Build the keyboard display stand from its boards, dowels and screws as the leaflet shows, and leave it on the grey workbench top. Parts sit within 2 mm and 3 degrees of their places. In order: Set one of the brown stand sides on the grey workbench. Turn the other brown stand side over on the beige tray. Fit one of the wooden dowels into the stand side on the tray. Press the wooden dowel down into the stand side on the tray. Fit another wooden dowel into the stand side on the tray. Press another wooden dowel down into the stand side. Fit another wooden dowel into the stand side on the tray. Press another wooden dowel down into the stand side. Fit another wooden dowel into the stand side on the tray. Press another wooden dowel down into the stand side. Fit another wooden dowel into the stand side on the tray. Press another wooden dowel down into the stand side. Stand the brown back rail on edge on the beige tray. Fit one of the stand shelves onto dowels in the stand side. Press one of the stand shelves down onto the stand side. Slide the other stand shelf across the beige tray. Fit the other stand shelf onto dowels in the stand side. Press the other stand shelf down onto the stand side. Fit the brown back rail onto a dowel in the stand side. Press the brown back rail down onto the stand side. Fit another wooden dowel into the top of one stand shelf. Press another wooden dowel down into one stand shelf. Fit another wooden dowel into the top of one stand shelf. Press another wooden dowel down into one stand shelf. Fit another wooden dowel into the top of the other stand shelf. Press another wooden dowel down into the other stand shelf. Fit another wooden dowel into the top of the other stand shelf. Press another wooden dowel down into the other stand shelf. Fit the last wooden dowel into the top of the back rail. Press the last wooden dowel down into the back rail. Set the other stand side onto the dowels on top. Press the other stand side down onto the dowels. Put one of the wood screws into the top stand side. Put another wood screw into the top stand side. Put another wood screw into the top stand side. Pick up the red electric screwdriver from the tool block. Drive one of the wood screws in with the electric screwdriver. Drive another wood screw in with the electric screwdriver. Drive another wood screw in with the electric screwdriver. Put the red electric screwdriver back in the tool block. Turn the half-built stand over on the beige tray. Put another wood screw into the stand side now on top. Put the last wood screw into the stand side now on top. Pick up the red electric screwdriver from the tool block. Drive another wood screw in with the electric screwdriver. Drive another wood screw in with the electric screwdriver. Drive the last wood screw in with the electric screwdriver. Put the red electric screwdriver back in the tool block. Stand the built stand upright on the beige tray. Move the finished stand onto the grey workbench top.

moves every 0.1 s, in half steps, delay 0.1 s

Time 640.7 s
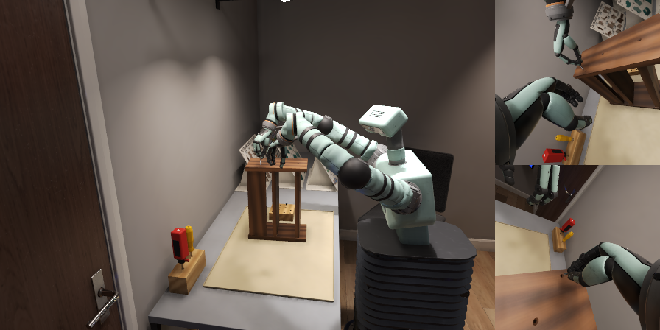C518 R511611611500600500417500445000t513536604i520542605m505539605e588591664 L525607571496600505563506422030t513482604i518440606m503439605e576591492

hold
hold
hold
R505496504
hold
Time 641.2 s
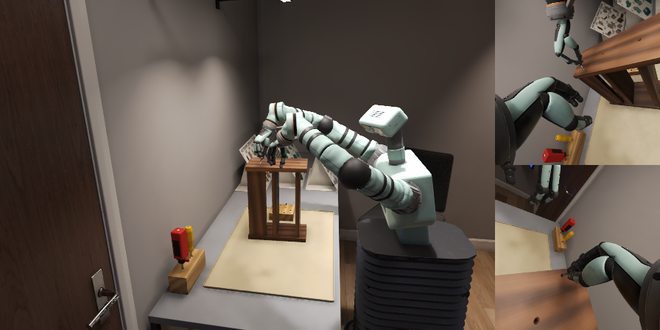C518 R511611611500600500417500445000t514536604i520542605m505539605e588590664 L525607571496600505563506422030t513482604i518440606m503439605e576591492

hold
hold
R504498501
hold
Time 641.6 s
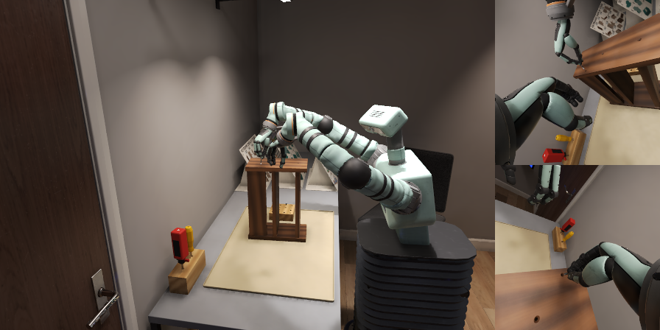C518 R511611611500600500417500445000t514536604i520542605m505539605e588590664 L525607571496600505563506422030t513482604i518440606m503439605e576591492

R504502501
R504506501
R504506501
R502506501
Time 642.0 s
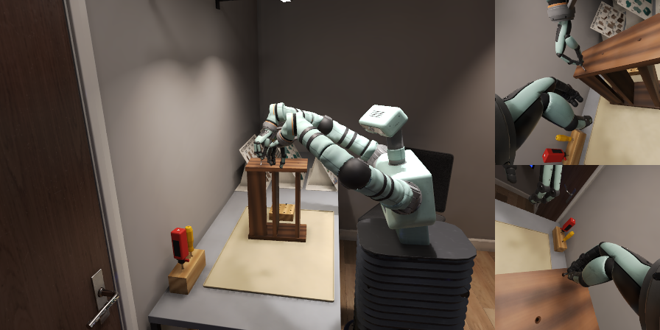C518 R511612611500600500417500445000t514536604i520542605m505539605e588591665 L525607571496600505563506422030t513482604i518440606m503439605e576591492

R500508500
R501508498
R501506498
R501506498
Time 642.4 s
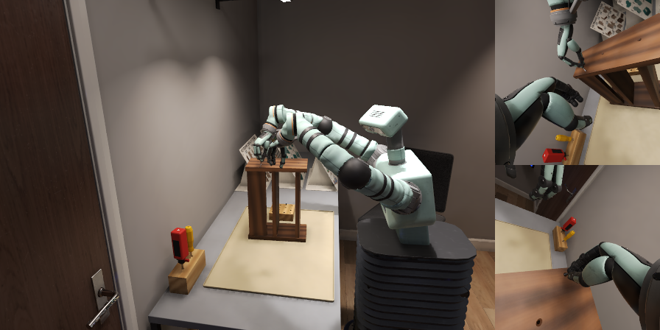C518 R511614610500600500417500445000t513536604i520542605m505539605e587592665 L525607571496600505563506422030t513482604i518440606m503439605e576591492

Rt499499500i500502500m500503500
R504500501t499492501i500508501m501511501
Rt500488501i501512501m501515501
Rt500489501i501512500m500515500
